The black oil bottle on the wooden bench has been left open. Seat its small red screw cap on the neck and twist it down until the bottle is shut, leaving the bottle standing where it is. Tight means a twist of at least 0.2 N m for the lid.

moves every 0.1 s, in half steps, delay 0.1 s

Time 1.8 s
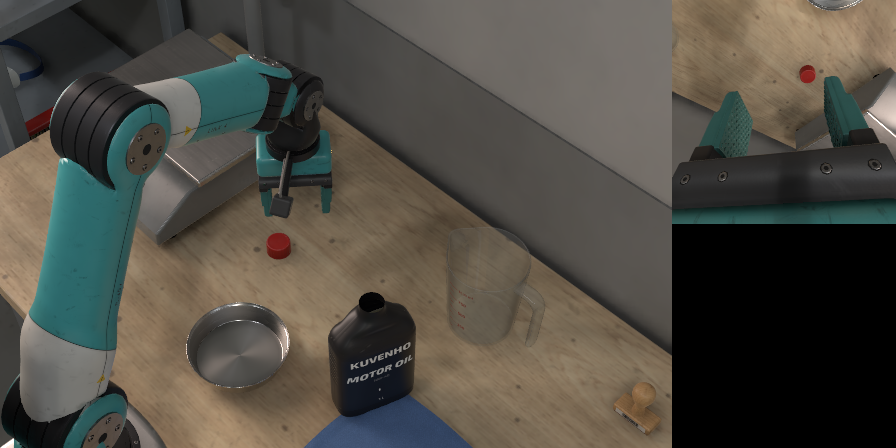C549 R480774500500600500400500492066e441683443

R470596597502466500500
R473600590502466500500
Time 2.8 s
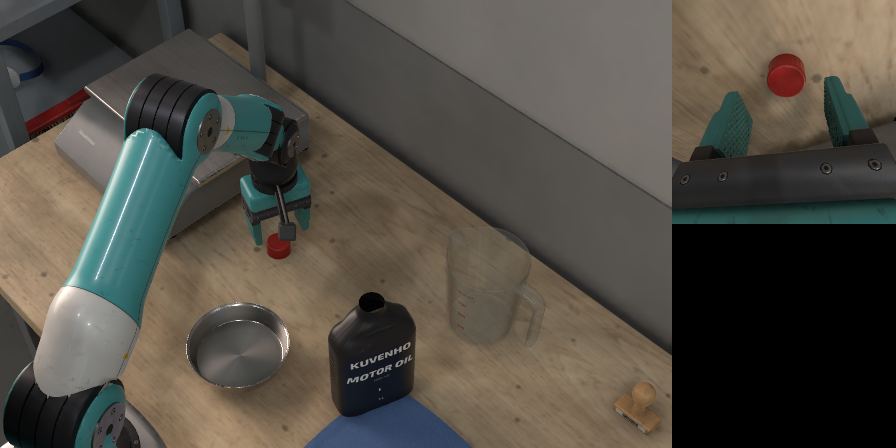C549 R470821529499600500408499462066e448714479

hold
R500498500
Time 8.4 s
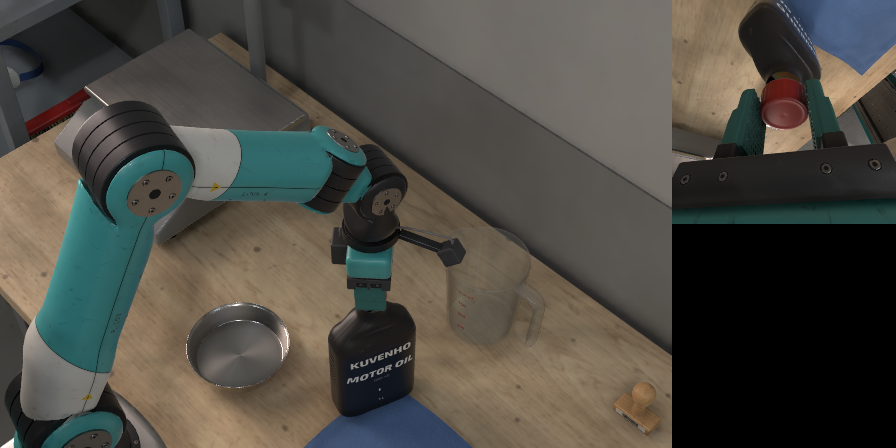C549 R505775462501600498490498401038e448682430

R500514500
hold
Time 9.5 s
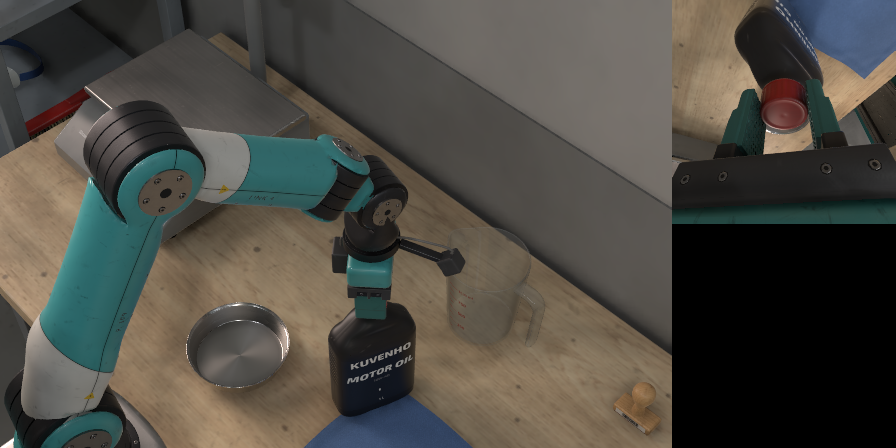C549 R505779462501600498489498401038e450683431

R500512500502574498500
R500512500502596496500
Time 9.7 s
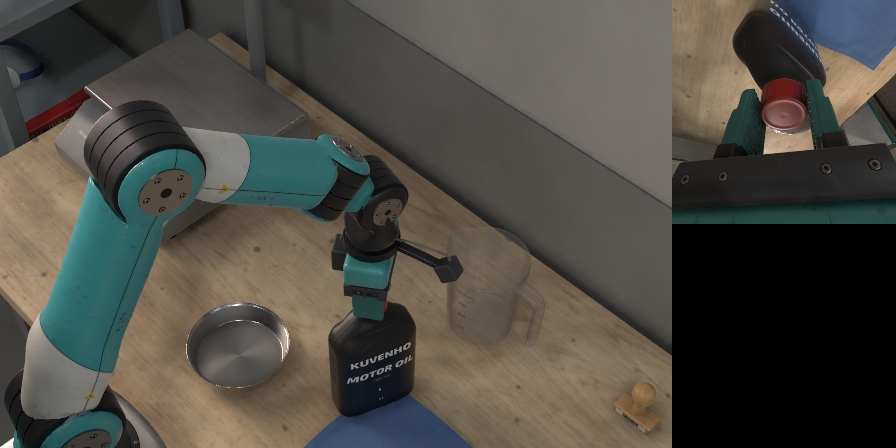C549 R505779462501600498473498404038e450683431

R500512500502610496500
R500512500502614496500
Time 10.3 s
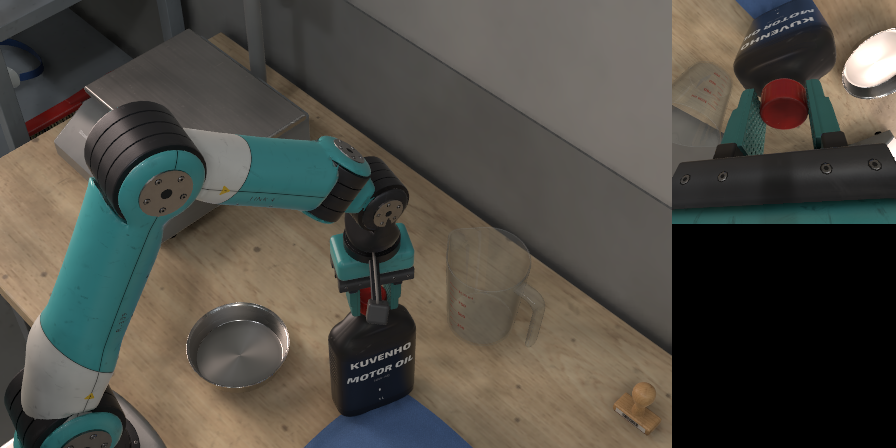C549 R505779462500600498401500489038e451683431

R500510500500616496500
R500510500501616494500
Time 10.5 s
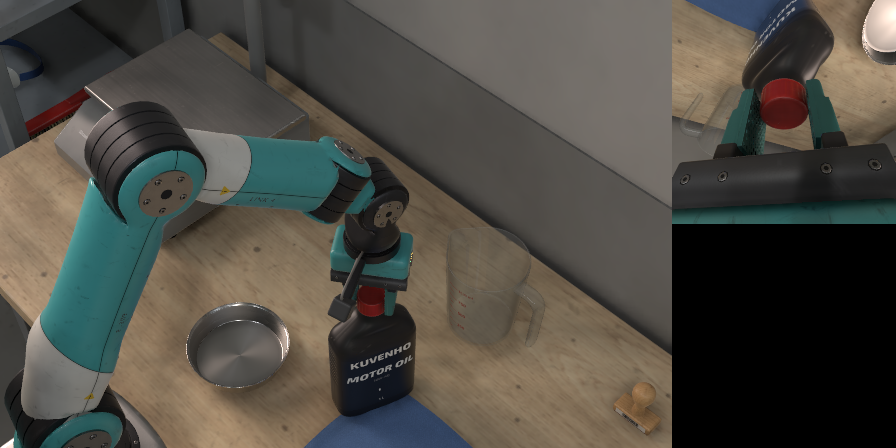C549 R505779462500600499405501530038e451683431

R500512500500618496500
R500512500500616496500
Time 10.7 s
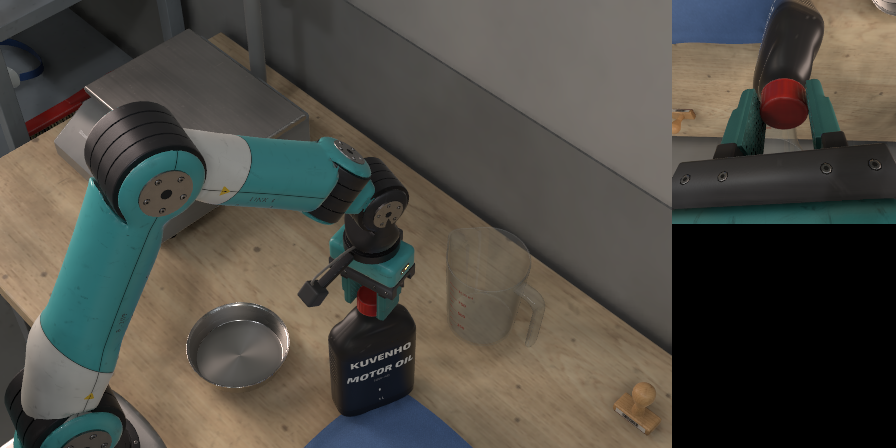C549 R506779462501600499425502567038e450683431

R500512500500616496500
R500512500498616496500
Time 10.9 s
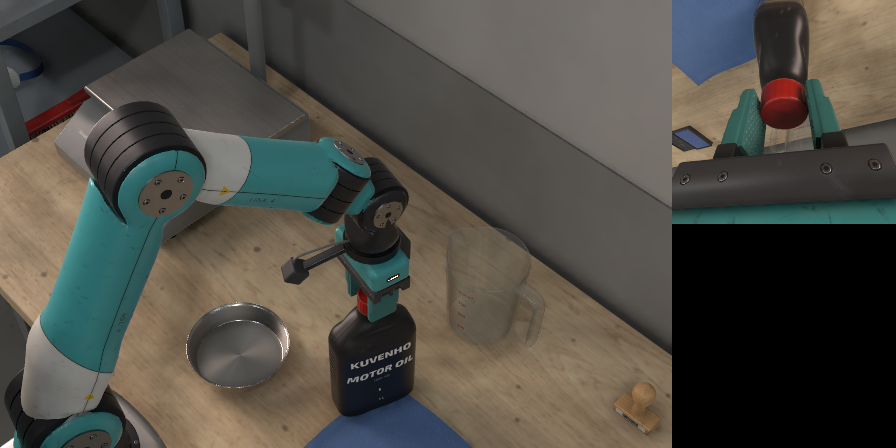C549 R506779462501600499459502591038e450683431

R500516500498616498500
R500520498500618498500
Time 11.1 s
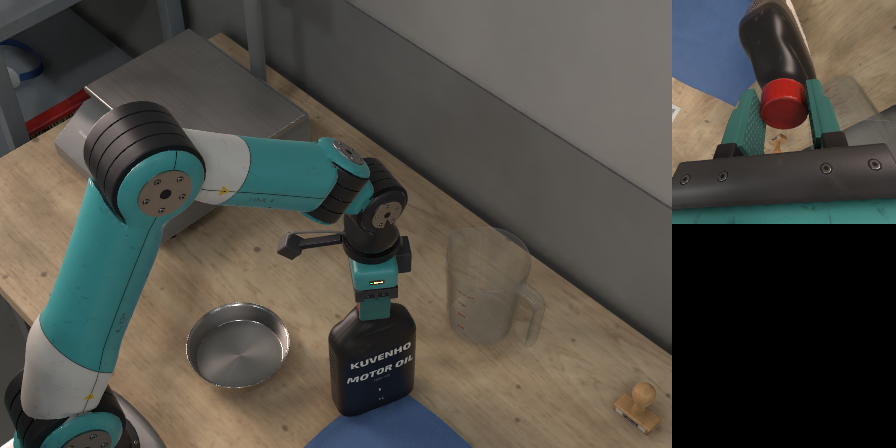C549 R506779462502600499499501600038e450683431

R500526498500614498500
R500530500500608498500
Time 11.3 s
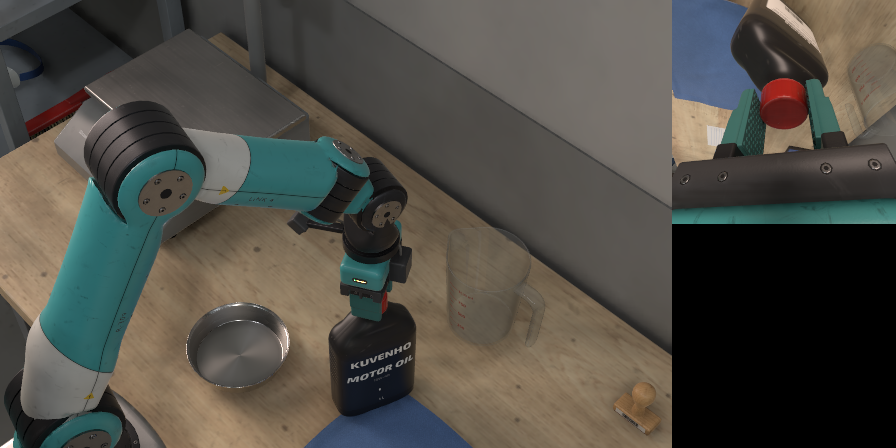C549 R506779462502600498541501591038e450683431

R500534500500598500500
R500536500500586500500
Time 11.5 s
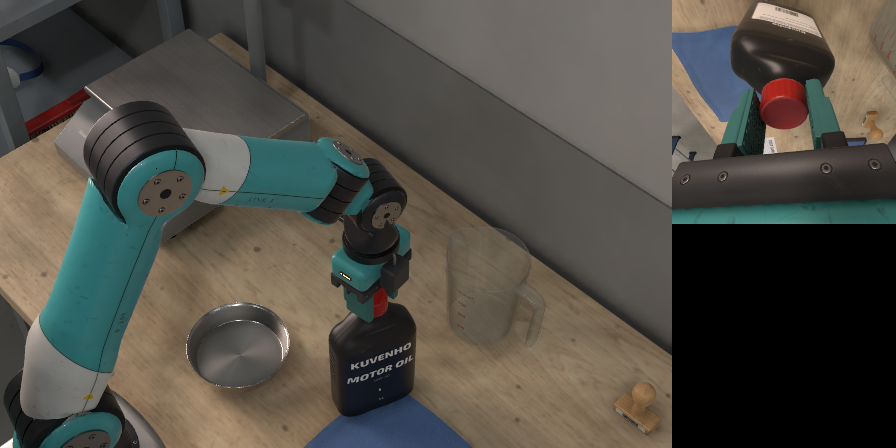C549 R506779461502600498573500568038e451683431

R500538500500576500500
R500538500500566500500
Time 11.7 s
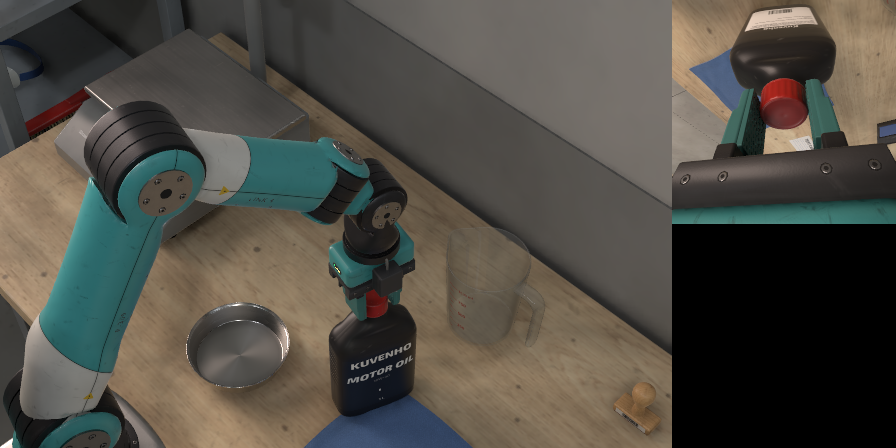C549 R506779461502600498591499542038e451683431

R500538500500560500500
R500538500500554500500
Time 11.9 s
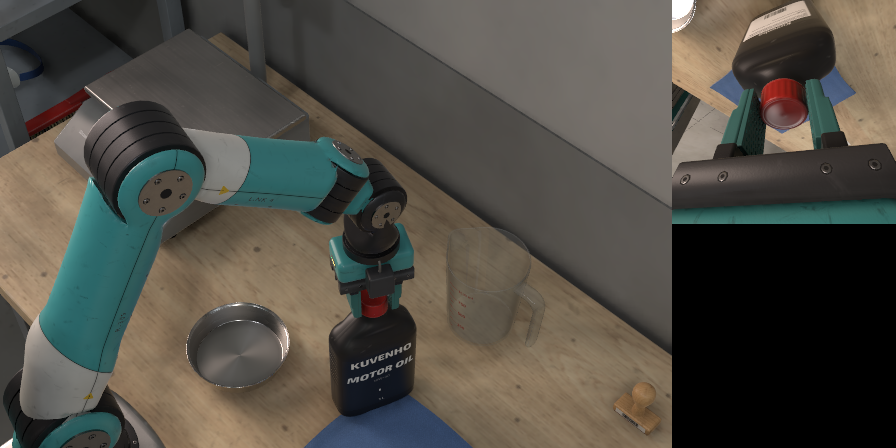C549 R505779461502600498598498519038e451683431

R500538500500544500500
R500538500500538500500
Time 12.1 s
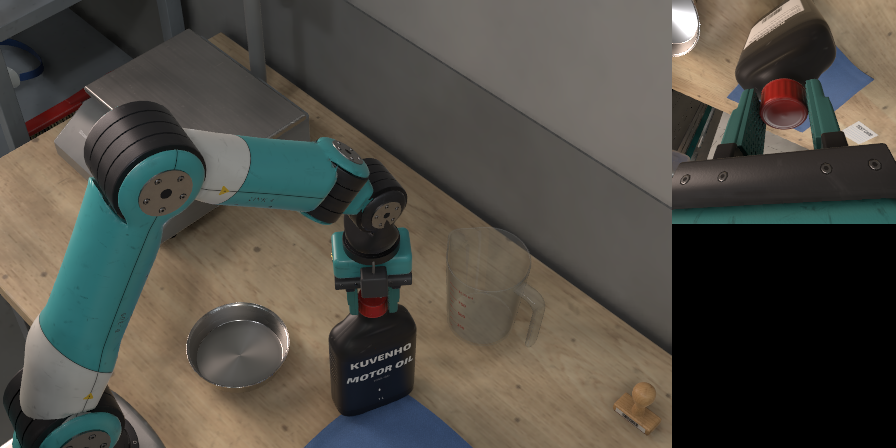C549 R505779461502600498600498500038e451683431

R500538500500532500500
R500538500500524500500
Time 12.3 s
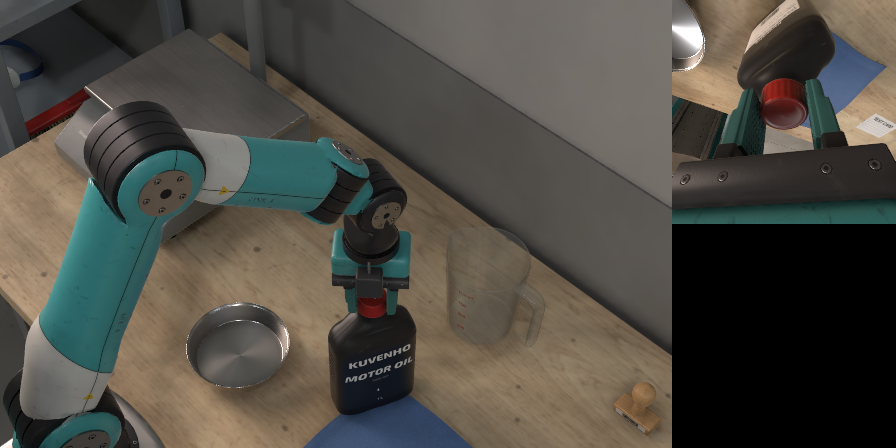C549 R505780461502600498599498487039e451683431

R500538500500516502500
hold
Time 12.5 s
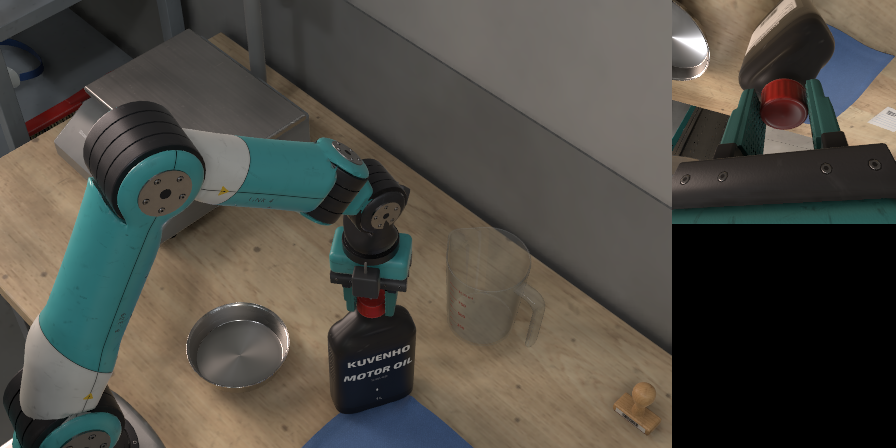C549 R505780461502600498598498479039e451683431

hold
R500520500
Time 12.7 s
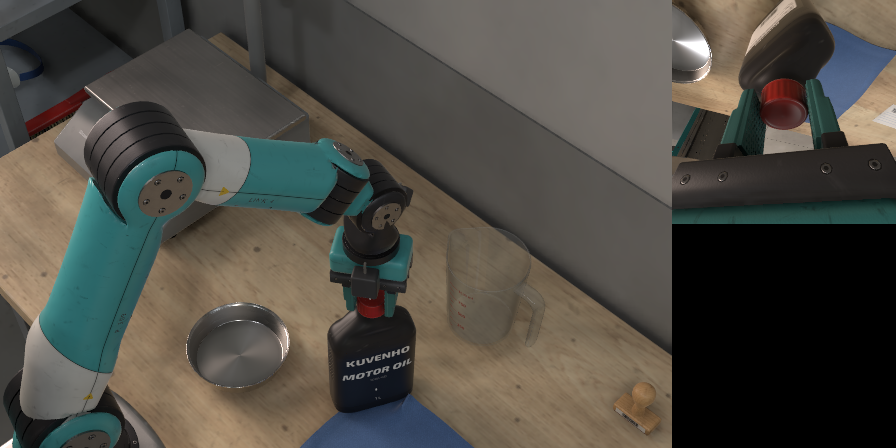C549 R505780461502600498597498477039e451683431

R500508500
R498504500498502500500
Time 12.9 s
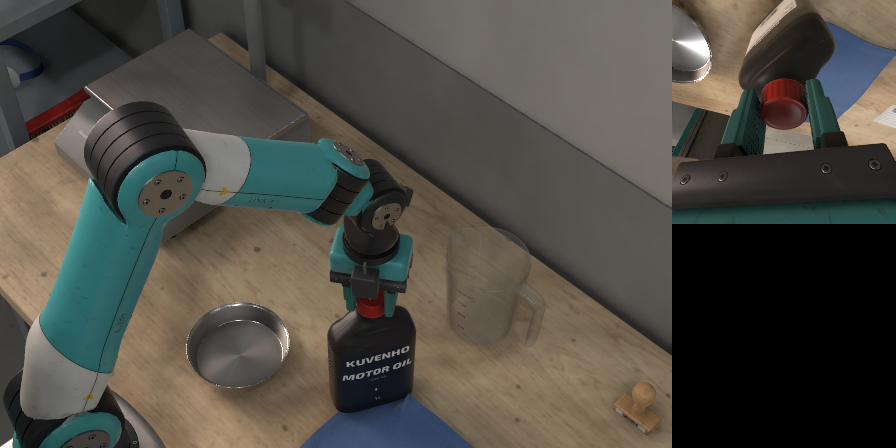C549 R505780461501600498597498477038e451683431

R498504498498502500527
hold
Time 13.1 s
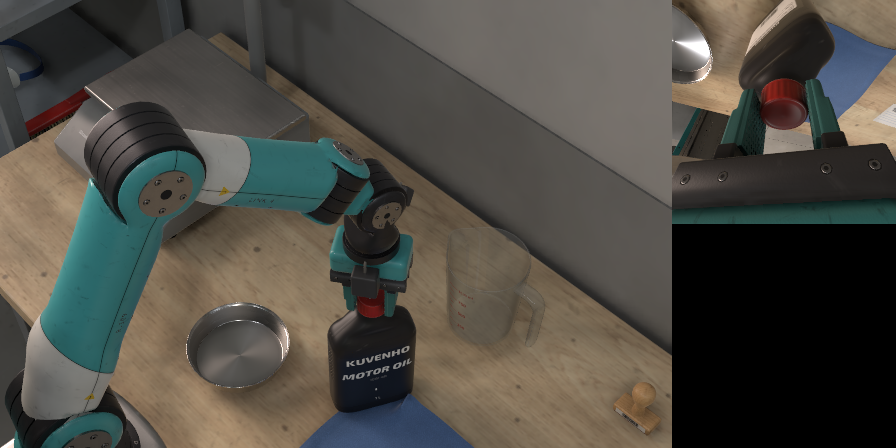C549 R505780462502600498597498477038e450683431

hold
hold
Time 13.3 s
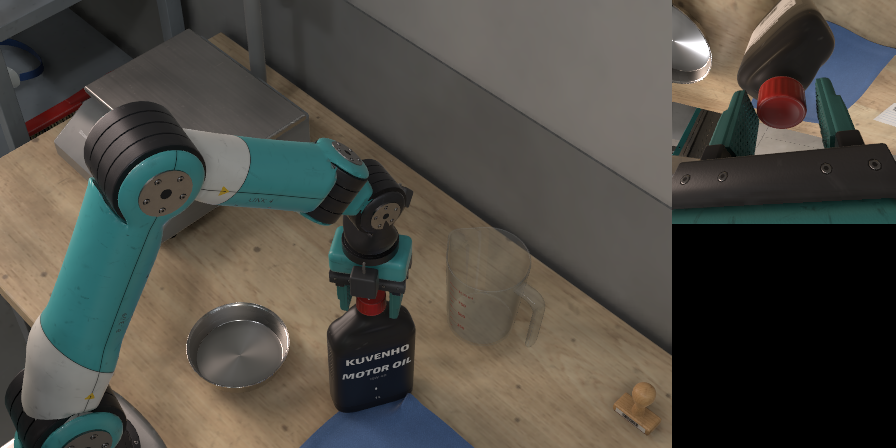C549 R505780461501600497597498476064e450683431

R500498502500500500528
R500482502
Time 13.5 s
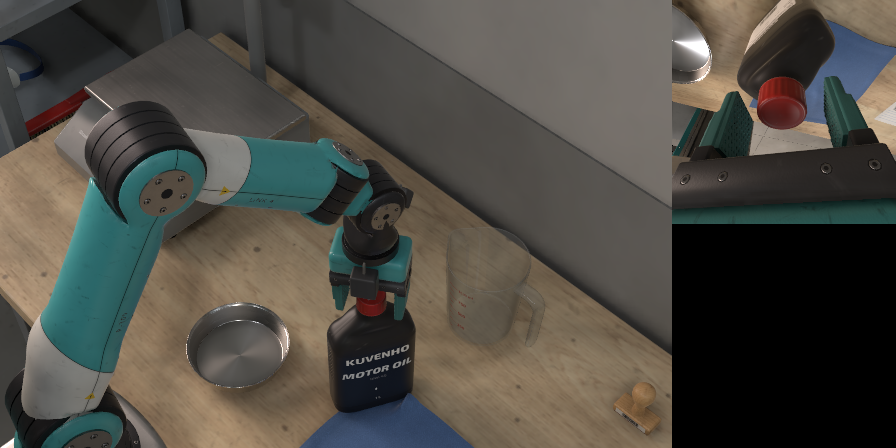C549 R505780461501600497597498476065e450683431

R500464502
R498440502
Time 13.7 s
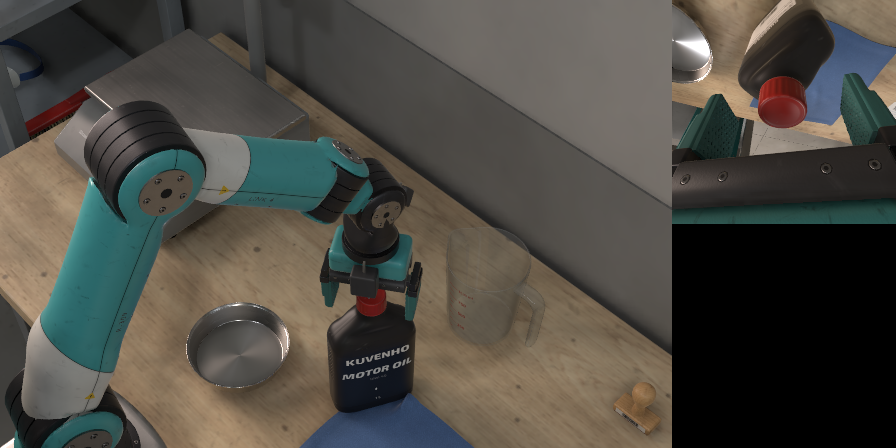C549 R505779461501600497597498476093e450683431

R500422502
R498412500
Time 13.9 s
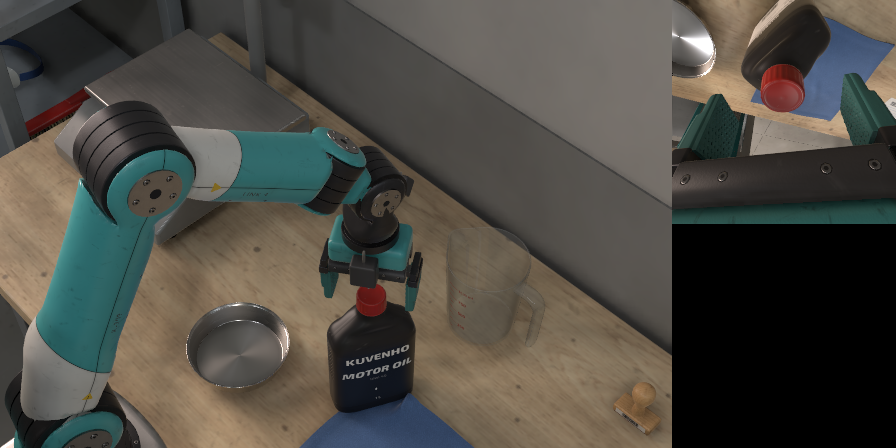C549 R505773462501600497597498476093e447681429

R500416502
R498432502
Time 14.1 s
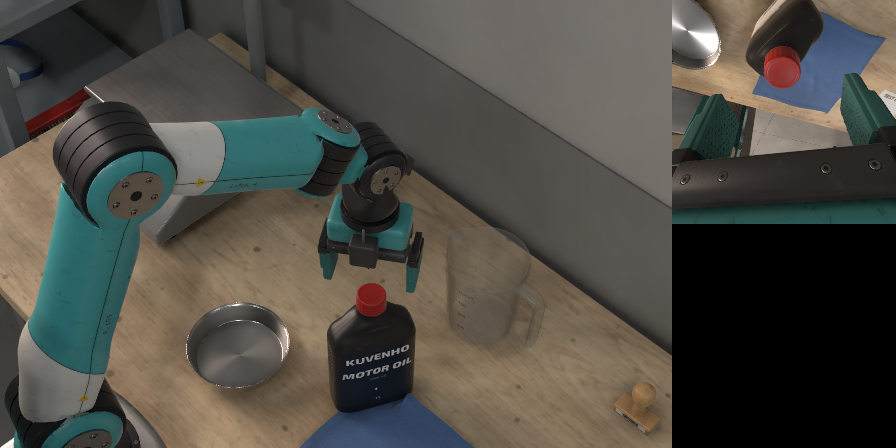C549 R505763462502600497597498476093e443679427

R500454502
R500478502
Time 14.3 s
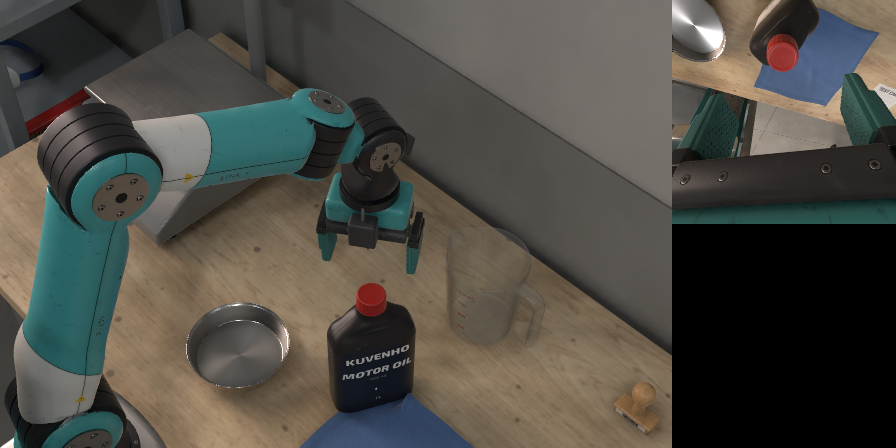C549 R505755462502600498597498476093e441678426

hold
hold
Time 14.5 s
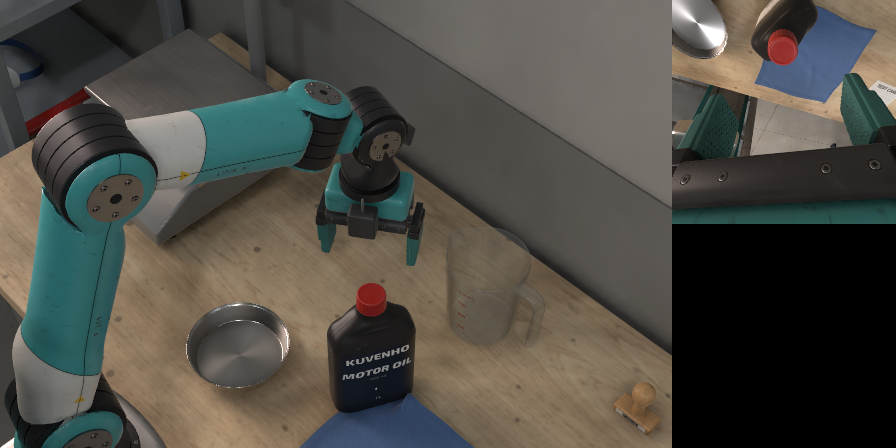C549 R505752462501600497597498476093e440678426

hold
hold
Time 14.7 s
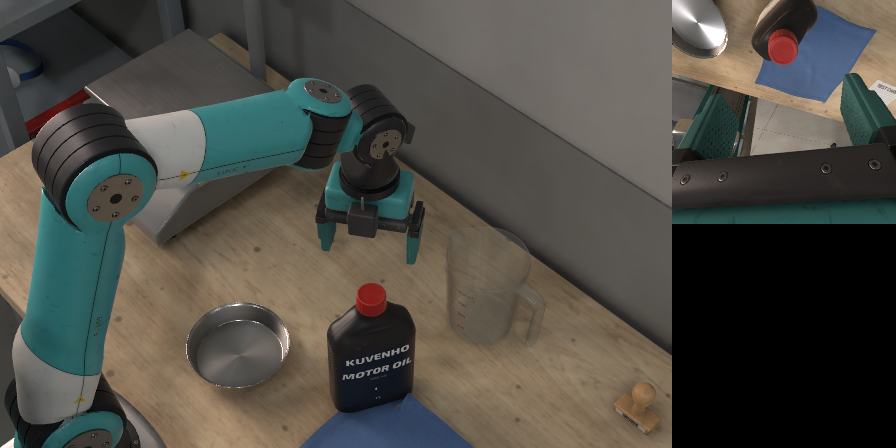C549 R505752462501600497597498476093e440678426

hold
hold
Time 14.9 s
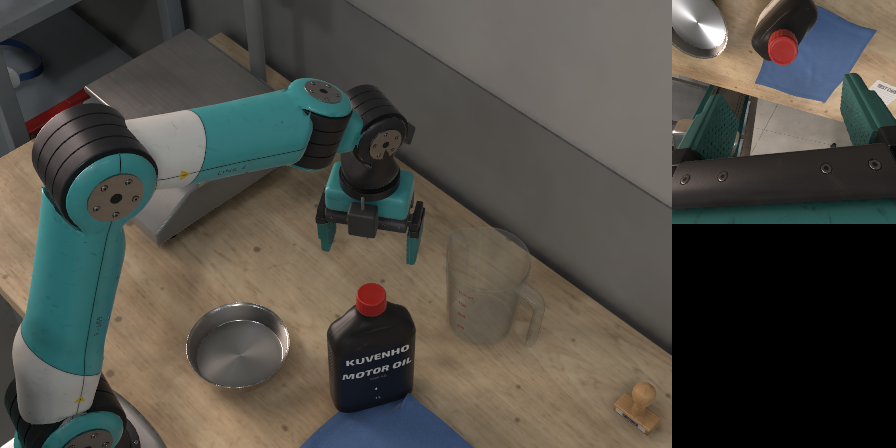C549 R505752462501600497597498476093e440678426

hold
hold
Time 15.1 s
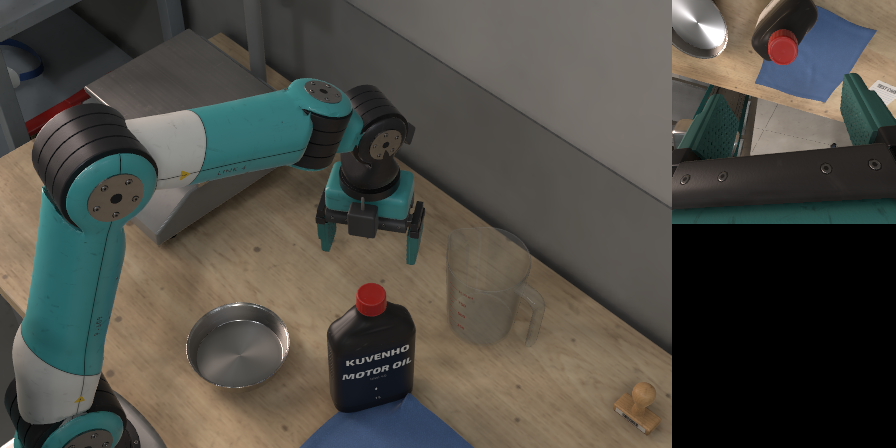C549 R505752462501600497597498476093e440678426

hold
hold
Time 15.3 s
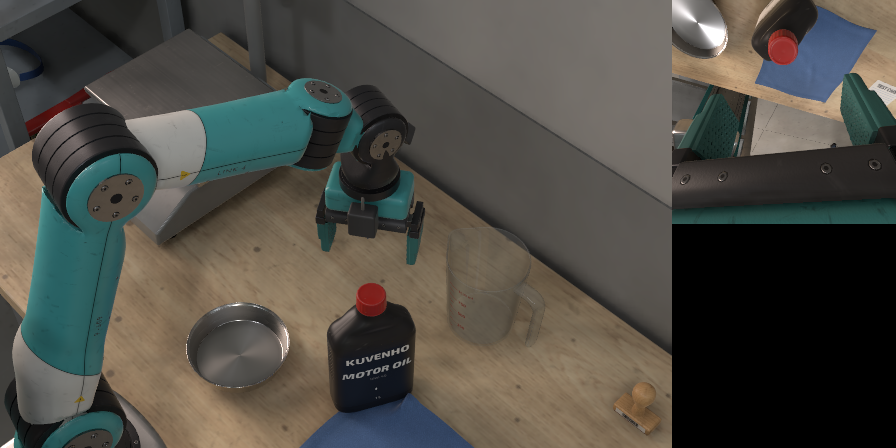C549 R505752462501600497597498476093e440678426

done
